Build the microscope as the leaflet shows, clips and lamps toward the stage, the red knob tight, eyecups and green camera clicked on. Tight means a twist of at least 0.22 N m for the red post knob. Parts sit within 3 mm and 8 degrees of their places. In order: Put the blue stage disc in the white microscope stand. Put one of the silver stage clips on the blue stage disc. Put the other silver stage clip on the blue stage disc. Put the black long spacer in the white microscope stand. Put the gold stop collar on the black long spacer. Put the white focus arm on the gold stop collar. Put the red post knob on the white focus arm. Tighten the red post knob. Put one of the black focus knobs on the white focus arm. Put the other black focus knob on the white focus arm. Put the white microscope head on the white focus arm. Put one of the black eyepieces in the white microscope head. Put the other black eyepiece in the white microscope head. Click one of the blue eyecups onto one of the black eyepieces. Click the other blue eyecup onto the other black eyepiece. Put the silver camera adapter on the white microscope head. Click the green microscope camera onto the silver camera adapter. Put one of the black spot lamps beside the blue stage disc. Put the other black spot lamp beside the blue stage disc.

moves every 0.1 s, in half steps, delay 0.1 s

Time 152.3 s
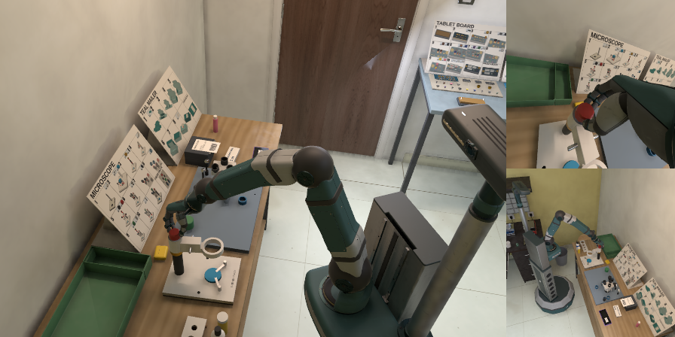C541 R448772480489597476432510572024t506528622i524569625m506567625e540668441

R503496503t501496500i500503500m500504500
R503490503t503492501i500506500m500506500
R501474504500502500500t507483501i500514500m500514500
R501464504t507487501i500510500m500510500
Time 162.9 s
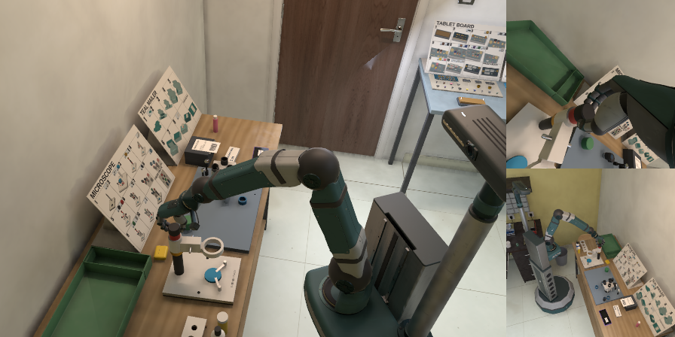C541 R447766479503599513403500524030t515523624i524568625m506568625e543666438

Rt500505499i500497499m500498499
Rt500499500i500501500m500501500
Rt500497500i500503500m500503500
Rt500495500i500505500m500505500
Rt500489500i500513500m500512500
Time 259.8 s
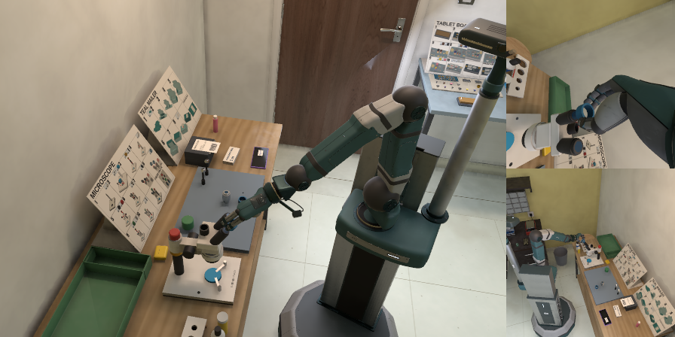C541 R493745465445582517431467435026t515526624i524567625m507567625e610659499

R494508500
hold
R500500500
hold
R500502500
R496506501497502500500
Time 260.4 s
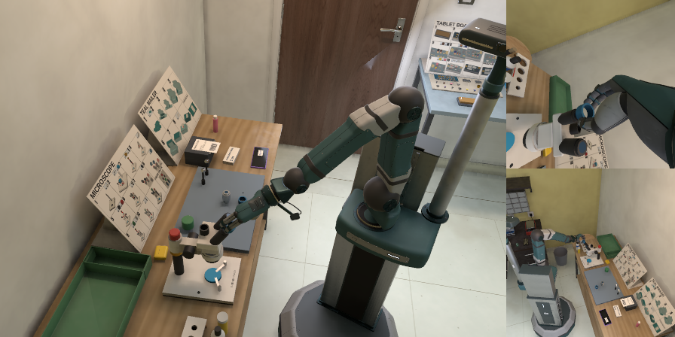C541 R492747465445582517431467435026t515526624i524567625m507567625e607660498

R494510503493504498500
R496510501494504497500
R499508501
R499504501
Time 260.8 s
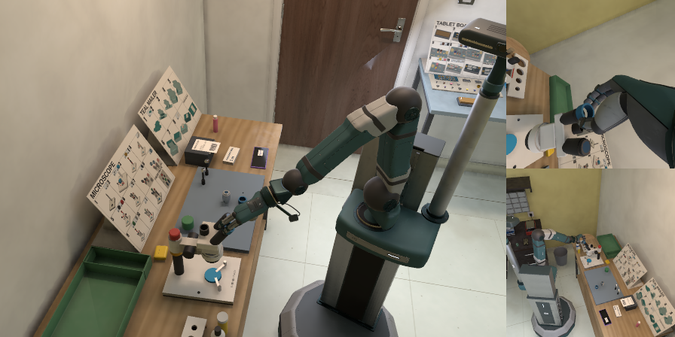C541 R492749465446583516430466438026t515526624i524567625m507567625e605660497

hold
R500498500499500501500
R500498500
hold
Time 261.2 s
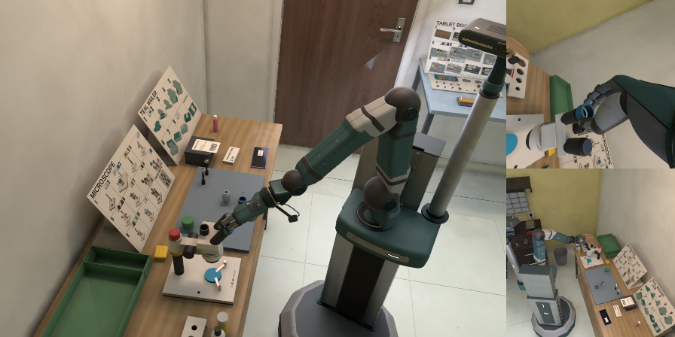C541 R491749465446583515429466438026t515526624i524567625m507567625e605660497

R499502501
R496508501
R493512501500502500500
R493508501
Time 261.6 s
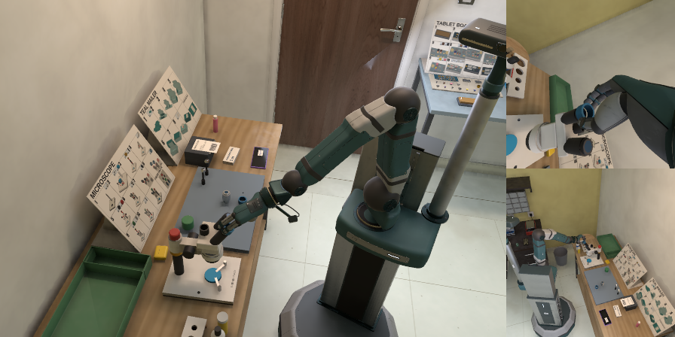C541 R491750465446583515429465438026t515526624i524567625m507567625e604660497

hold
hold
hold
R497504500
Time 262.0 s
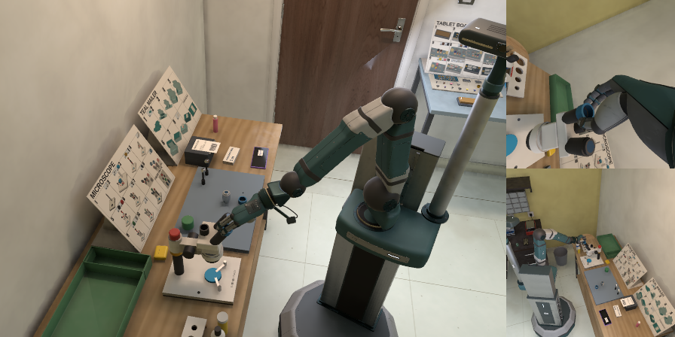C541 R490751466446583516429465439026t515526624i524567625m507567625e603660497

R497508500m499488496
R494508500
R496508501
hold
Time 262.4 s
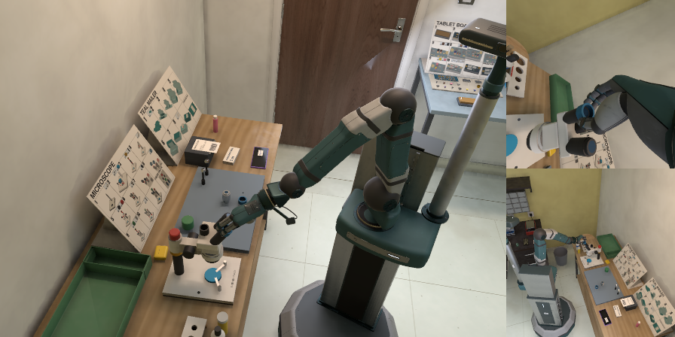C541 R490752466446583516429465439026t515526624i524567625m506567625e602660496

R497506500
R500502500499500499500
R500496500
R503494500
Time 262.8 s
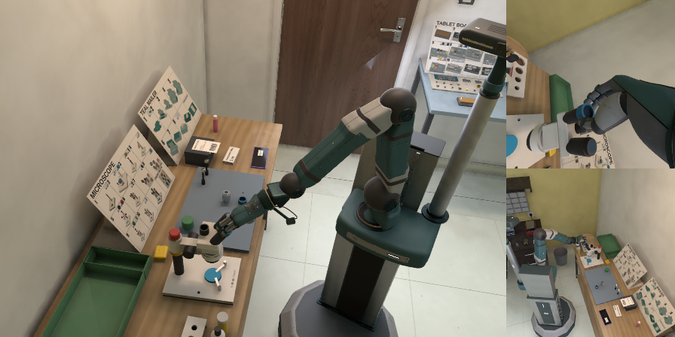C541 R490752465446583515429465439026t515526624i524567625m506567625e602660496

R504492499
R503494500
R501496501
hold
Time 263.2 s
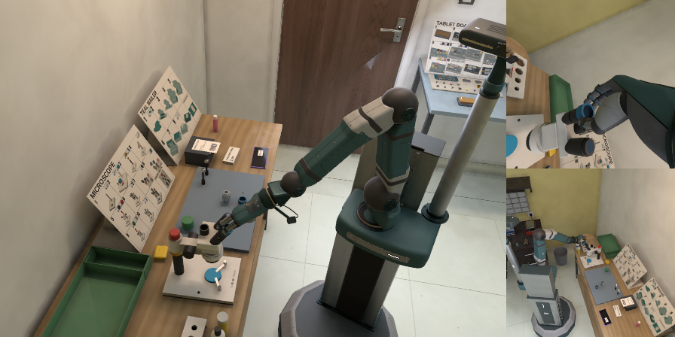C541 R490751465446583515429465439026t515526624i524567625m506567625e603660497

hold
hold
R497506500
R494512500
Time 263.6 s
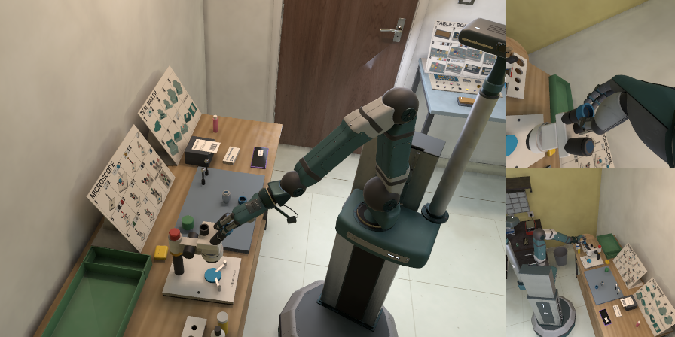C541 R490751465446583515429465439026t515526624i524567625m506567625e603660497

hold
R499502501
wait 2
Rt501513497i499493498m500494498
R500500500t500499500i500499500m500499500
Rt500498500i500502500m500502500
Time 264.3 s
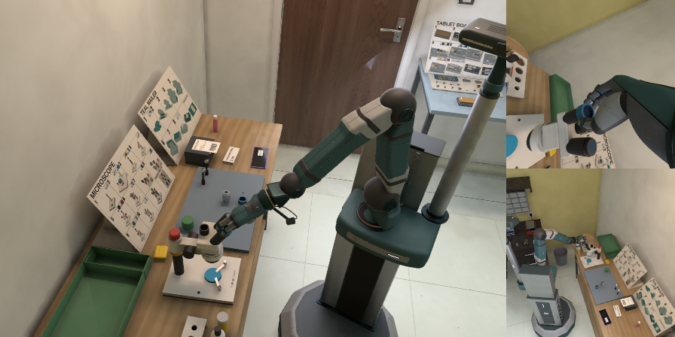C541 R490752465446583515429465439026t515526624i524567625m506567625e602660496

R501496501t500496500i500504500m500504500
R508484500t500490500i500511500m500511500
R516474499500498500500i500511500m500511500
R516476499t500494500i500506500m501507500
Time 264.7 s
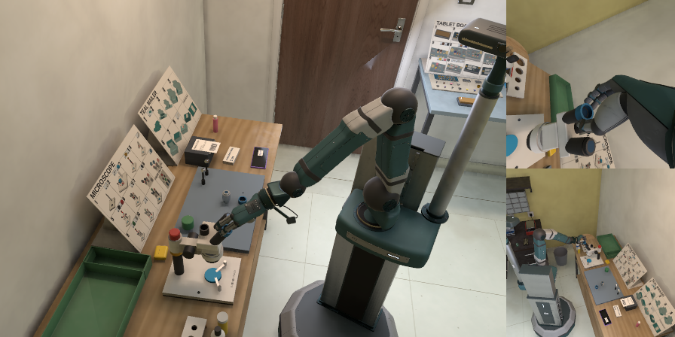C541 R491750465446583515429465439037t515520624i524573625m506573625e604660497

R509482497m501502500
R503492497
Rm500499500
hold
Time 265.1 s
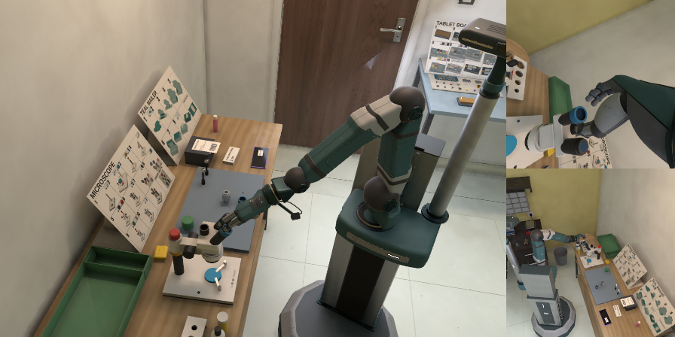C541 R493746465446583515429465438050t515514624i524579625m507579625e608659498

hold
R514472512499502496500m500501500
R528448526497508486500
R532446553495518474500
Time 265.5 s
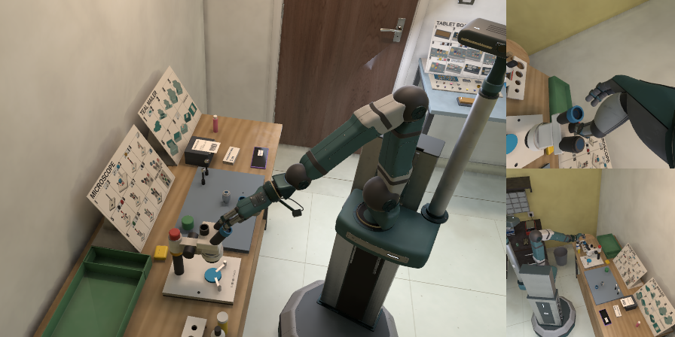C541 R495743467448584515428467440050t515514624i524579625m506579625e611659499

R524460580492530466500
R514486603491538464500
R511512618489542466500
R507534619491542473500
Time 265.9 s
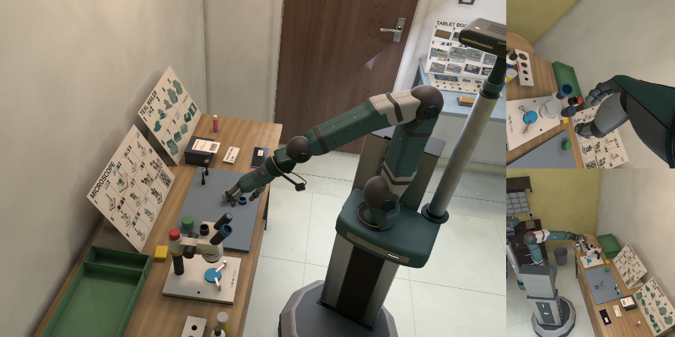C541 R501737484474595518410483460050t515514624i524579625m506580625e621660501

R502550620493540482500
R501562619495536486500
R502570615496534490500
R501576610494534494500
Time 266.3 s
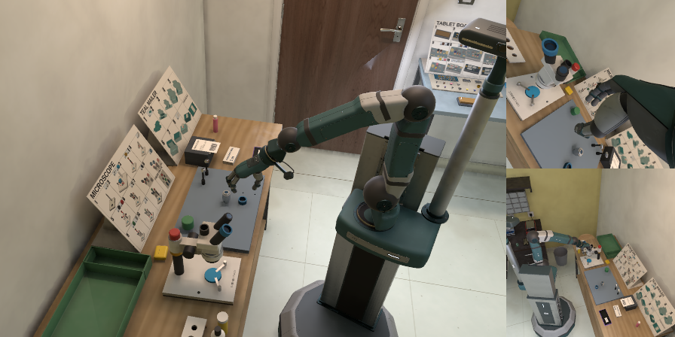C541 R502750511494599516400495492050t515514624i524579625m506580625e612659499

R501578610496534496500
R501580608494532497500
R501582605496532499500
R501584605494532500500
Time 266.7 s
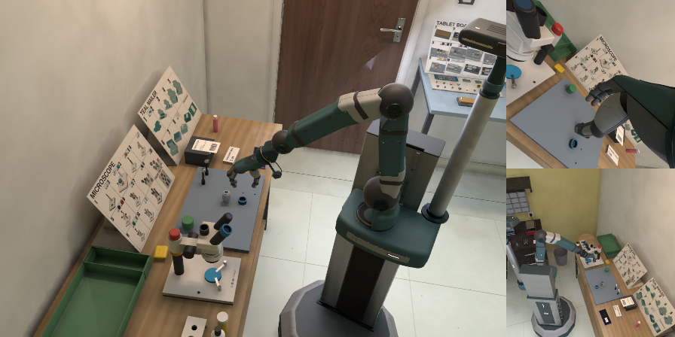C541 R502765529499599512401498514050t515514624i524579625m506580625e602660502

R501584605493532501500
R501586602493532501500
R501588596491532503500
R500592589493530504500
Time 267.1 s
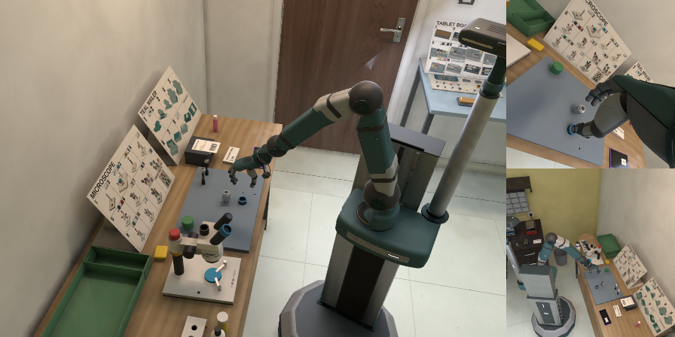C541 R502783550502600506407499537050t515514624i524579625m506580625e585665512

R503594578493526504500
R503592558494520503500
R502584537497512503500
R503570520
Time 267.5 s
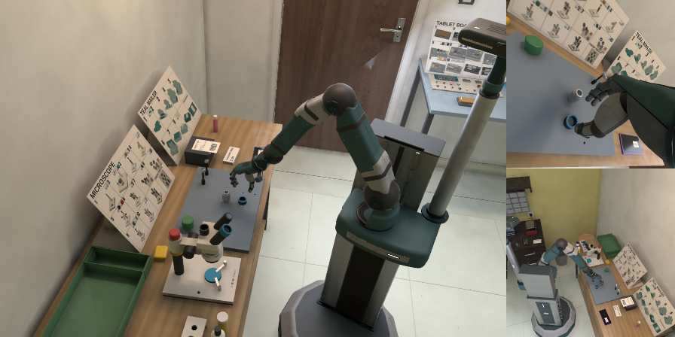C541 R501803563500600500415500553050t515514624i524579625m506580625e570675525

R504556507
R503538503500500500500
R501522501
hold
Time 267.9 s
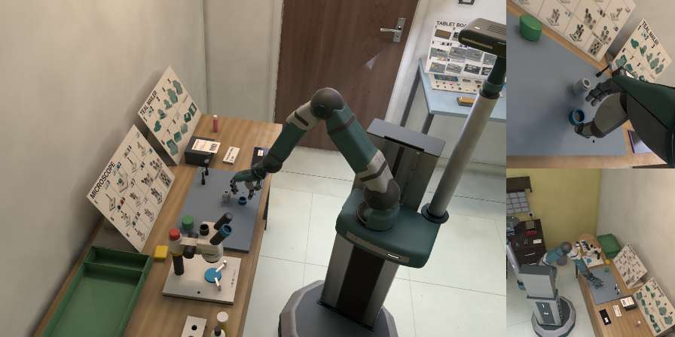C541 R502813565500600500416500554050t515514624i524579625m506580625e563682530

hold
R500500500
hold
R500504500
R501518499
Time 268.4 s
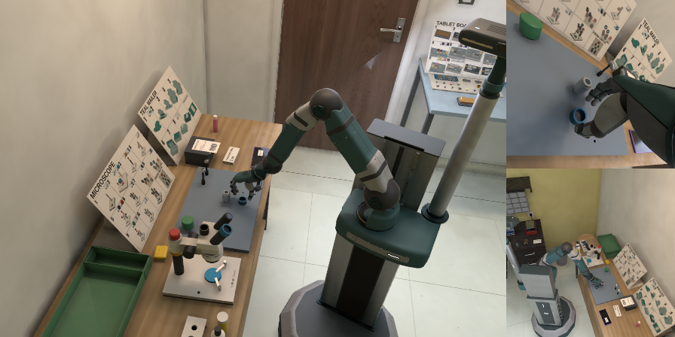C541 R502814565500600500416500554050t515514624i524579625m506580625e562683531

R501532499
R500532500
R500524500
R501512499
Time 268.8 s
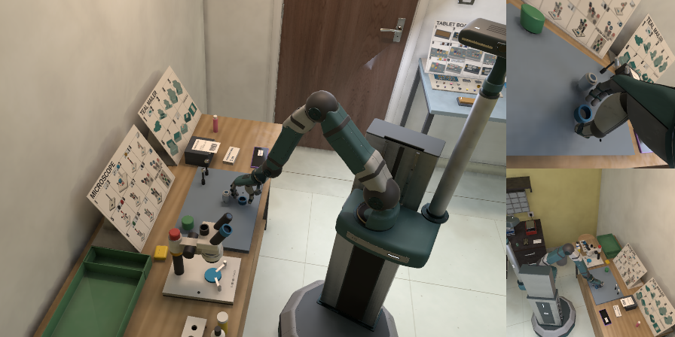C541 R502819565500600500416500554050t515514624i524579625m506580625e559686533

hold
R500500500
hold
Rt500505500i500495500m500495500
hold
Rt500505500i500495500m500495500
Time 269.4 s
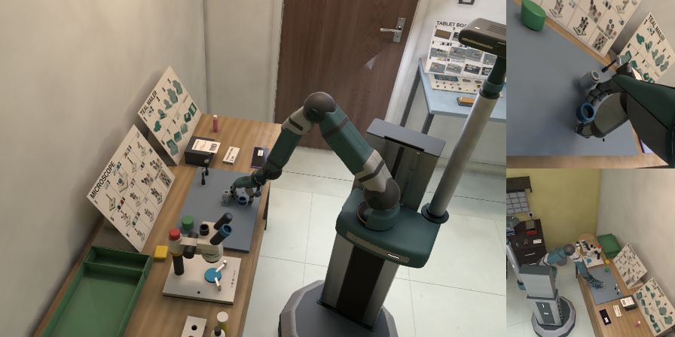C541 R502821565500600500416500554045t515517624i524576625m506577625e558688533

Rt500504500i500495500m500495500
Rt500504500i500495500m500495500
Rt500504500i500495500m500495500
Rt500504500i500495500m500495500
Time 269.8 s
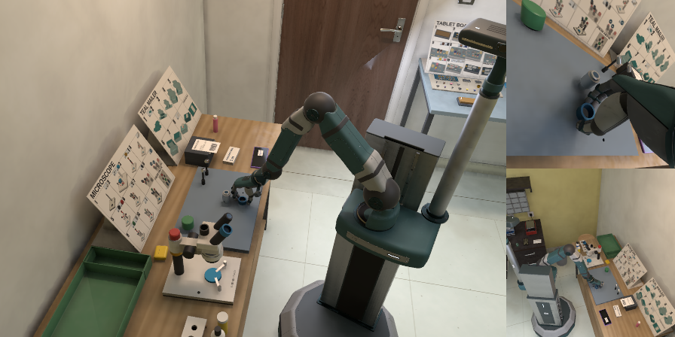C541 R502821565500600500416500554035t515521624i524571625m506572625e558688533

Rt500504500i500495500m500495500
Rt500501500i500499500m500499500
Rt501510498i499496499m500496499
R500498500t501520494i498492497m500492496
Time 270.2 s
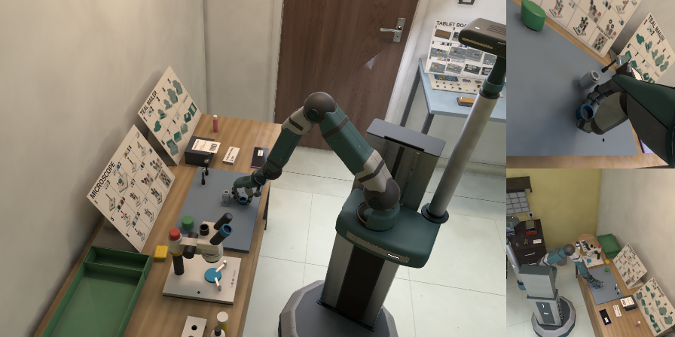C541 R502821565500600500416500554030t515523625i524567626m506568626e558688533

R500486500t502527491i498488496m499488495
R500472500t502525492
R500472500t502525492i498486496m499487495
R500482500
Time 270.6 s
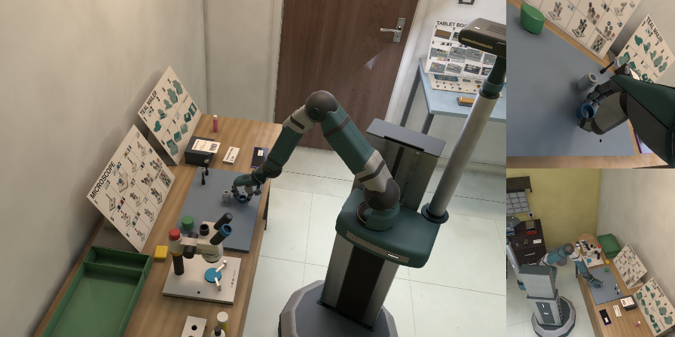C541 R502818565500600500416500554026t515526624i524567625m506567625e560685532

R500492500
hold
hold
R499460490503498503500
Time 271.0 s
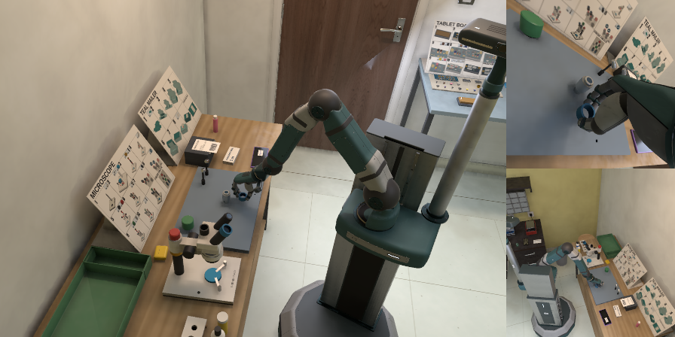C541 R502815565500600500416500554026t515526624i524567625m505567625e561684531

R495418477506494506500
R488396456507490510500
R480392439508486511500
R470396432508482511500
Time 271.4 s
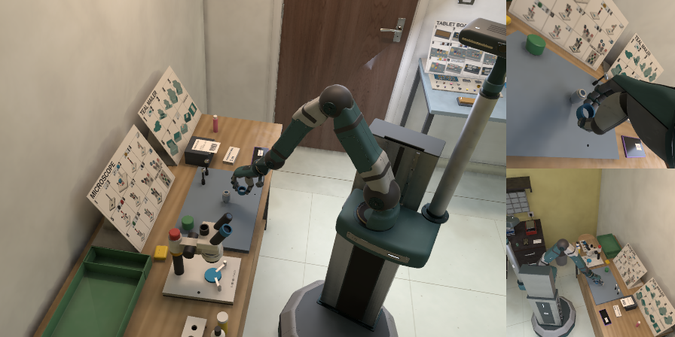C541 R500801560495600503414494550026t515526624i524566625m505567625e569675524

R462400426507480510500
R452404424506478509500
R442406423506476506500
R435410424504476501500
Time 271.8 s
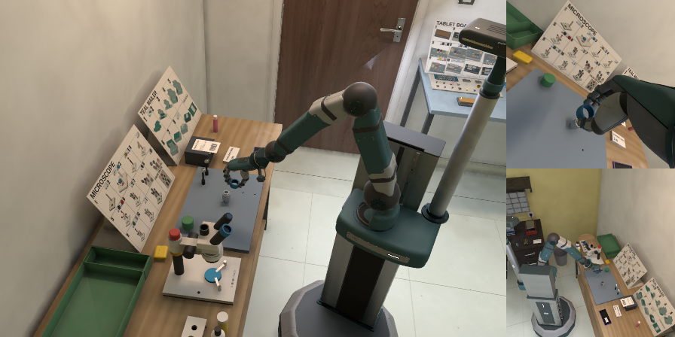C541 R492778545486599508408485536026t515526624i524566625m505567625e582666512

R430412423503476497500
R431414420503476497500
R439414414503476497500
R460418405506474500500
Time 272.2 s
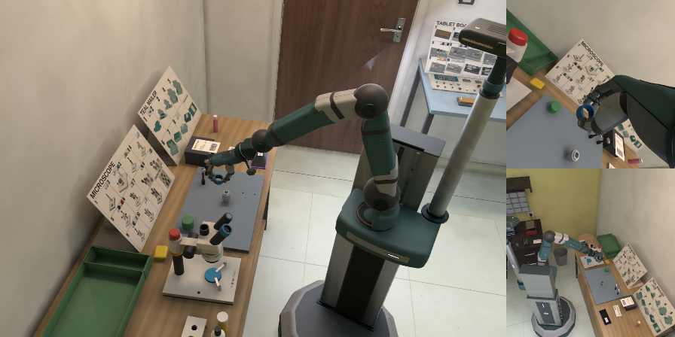C541 R478759529486599508403484518026t515526624i524566625m505567625e587663506

R486422397507472504500
R520434391507472513500
R551446392507472518500
R574460395505474523500
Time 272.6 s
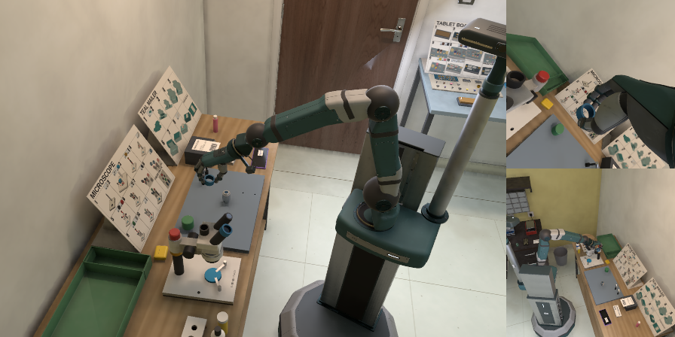C541 R475742508480597510402480497026t515526624i524566625m505567625e595661501

R584474402504474524500
R579492415504476524500
R569506428501480521500
R549522444500484517500
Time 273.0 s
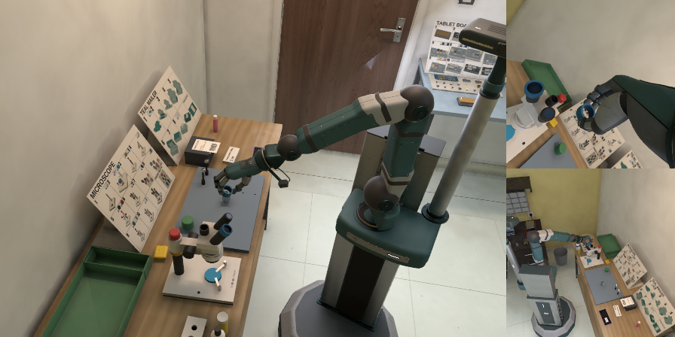C541 R491736489461592509410464477026t515526624i524566625m505567625e616660500

R527534459500488511500
R502544476500494506500
R485546490
R483536497499500501500
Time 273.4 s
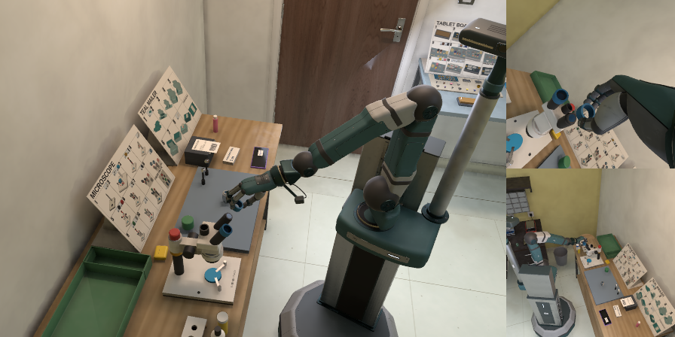C541 R497742480452587506416455470026t515526624i524566625m505567625e619660500

R489522500
R496510501
hold
hold
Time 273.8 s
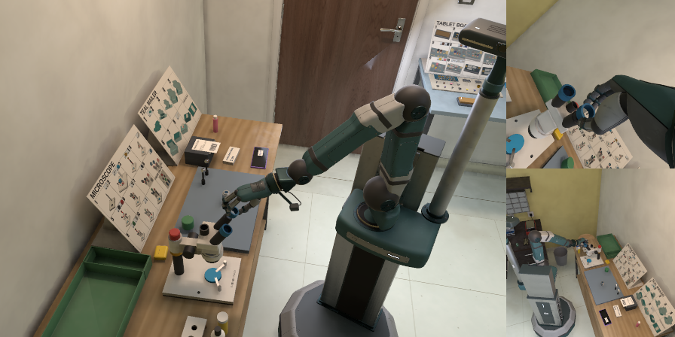C541 R494747480451587506416455470026t515526624i524566625m505567625e612659499

hold
R499506501500500500500
R494512503
R493512501
R496508501
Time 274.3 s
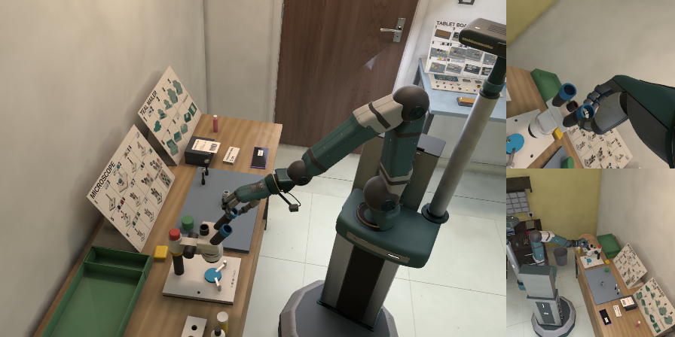C541 R494748480451587506416455470026t515526624i524566625m505567625e610659499

R500502500499500501500
hold
R500500500500500500500
hold
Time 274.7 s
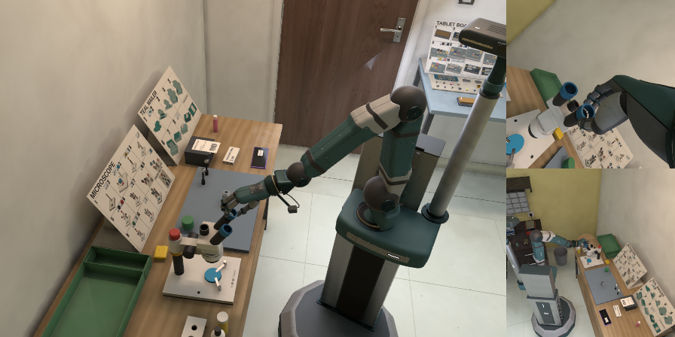C541 R493749480451587506416454471026t515526624i524566625m505567625e609659499

Rt501525492m501489496
R496506501
R492512500
R493510501
hold
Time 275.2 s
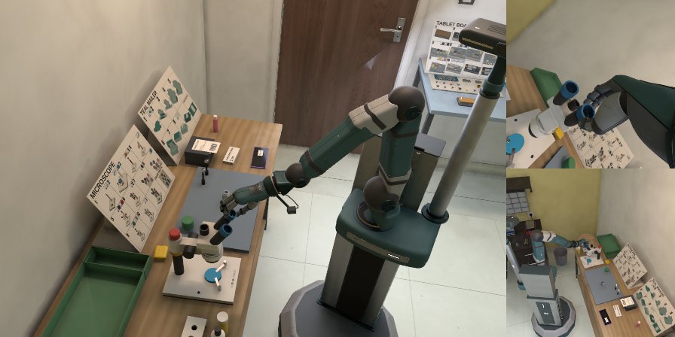C541 R492751480451587506416454471026t514526624i524566625m506567625e607659499

hold
R500500500
hold
hold
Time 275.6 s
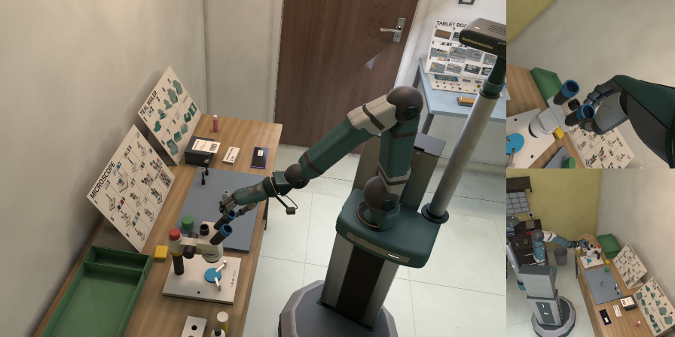C541 R492751480451587506416454471026t514526624i524566625m506567625e607660499

R497504500
R496508501t504525492
R496508501
R496508501500500500500
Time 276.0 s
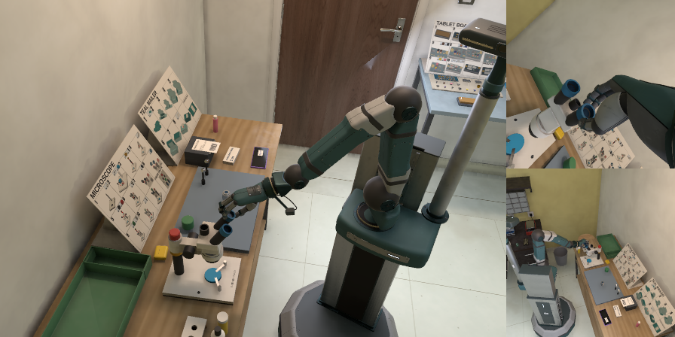C541 R492752480451587506416454471026t514526624i524566625m506567625e605660498

hold
hold
R497502500
R501498499
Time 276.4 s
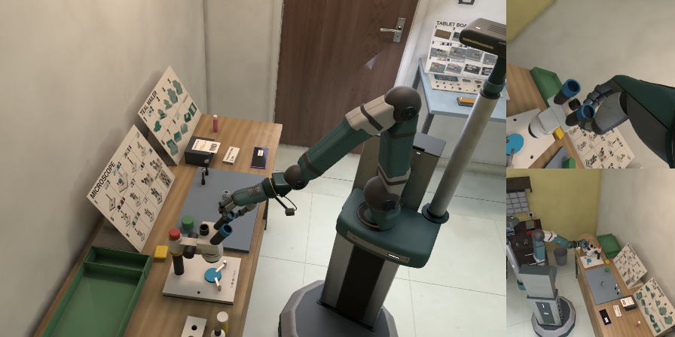C541 R492752480450587506416454471026t514526624i524566625m506567625e605660498

R503494500
R503494500
R503494500
R503496500
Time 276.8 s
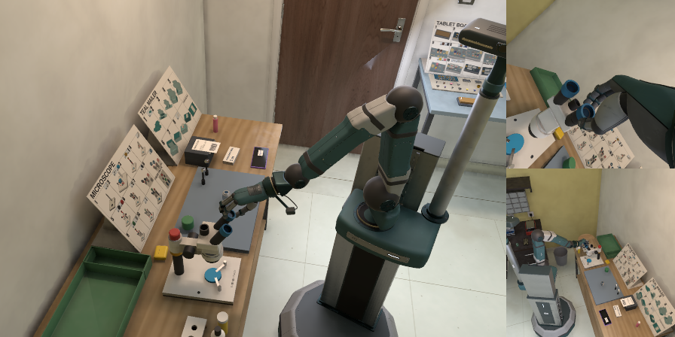C541 R492751480451587506416454471026t514526624i524566625m506567625e607660499

hold
hold
hold
R497506500
R494510500
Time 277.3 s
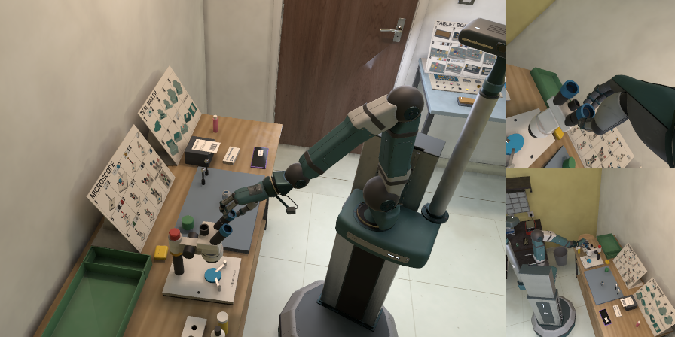C541 R492751480451587506416454471026t514526624i524566625m506567625e607659499

R494508500
hold
hold
Rt503519495i498490497m500491497
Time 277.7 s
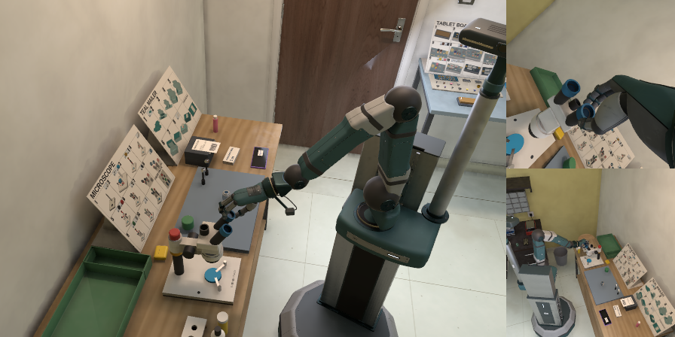C541 R492752480451587506416454471027t515525624i524566625m506567625e606660498

R500500500t501507499i499497499m500497499
Rt500499500i500501500m500501500
R501498501t500497500i500503500m500503500
R508486500t500496500i500505500m500505500
R514474497t500490500i500512500m500511500
R516474496i500509500m500509500
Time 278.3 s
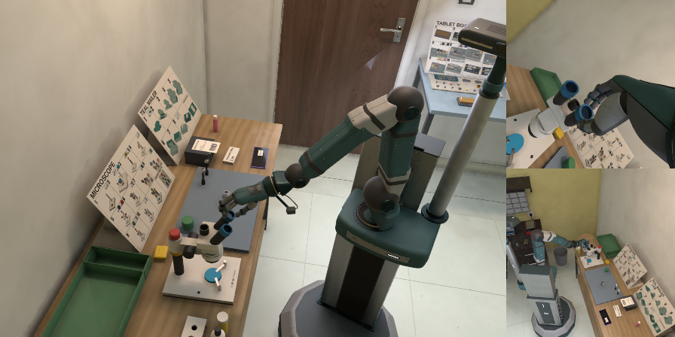C541 R493750480451587506416454471035t514521624i524571625m506572625e608659499

R511482497500500500500t501495500m500505500
R504492499500500500500
R500498500
hold
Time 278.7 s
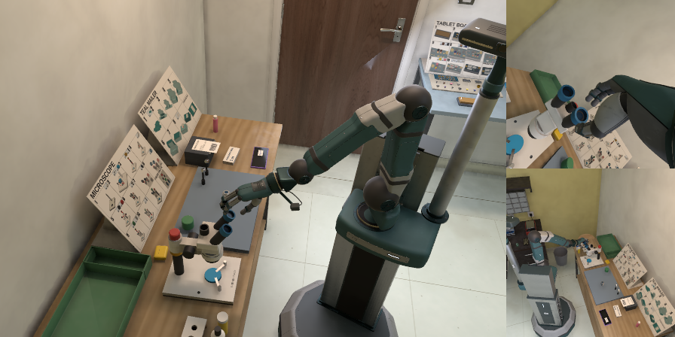C541 R495747480451587506416454470049t515514624i524579625m506579625e613659499

hold
R514474483503494497500t500502500i500499500m500499500
R529450464506488492500
R536448431512476483500
R533460399519466479500
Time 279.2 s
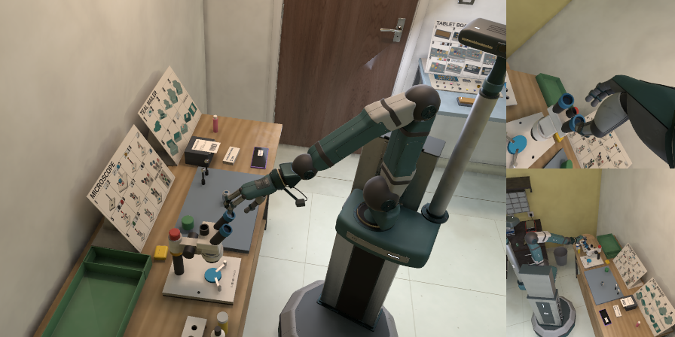C541 R500739472456589505417461460047t515516624i524578625m506578625e621660501

R534480383521460482500
R544498379520458486500
R554512381514460492500
R557522386507466493500
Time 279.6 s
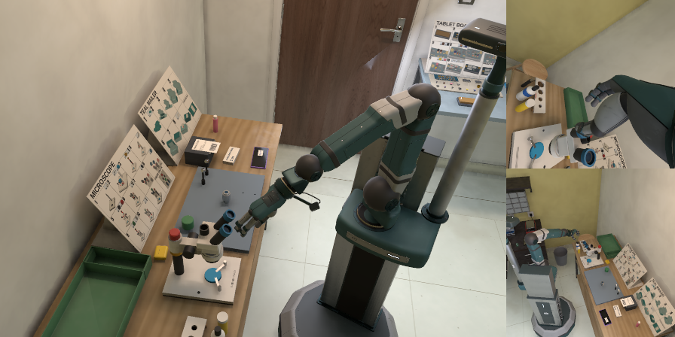C541 R508737451463593507428476435046t515516624i524578625m506578625e620660503

R550518396502474490500
R541510407499482490500
R535502424497486491500
R528498440499488496500
